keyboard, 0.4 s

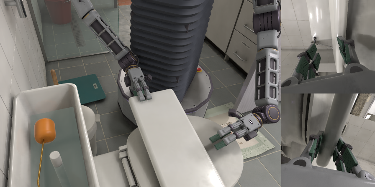R 38 655 677, 32 18 -93, 5 -98 -17, 36. L 304 650 482, -87 5 -49, -11 95 30, 59. Camera 737, 2 68 74, 100 -4 0

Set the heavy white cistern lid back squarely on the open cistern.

R> d5 r54 s14 i7 j2 x36 L> a8 f13 s5
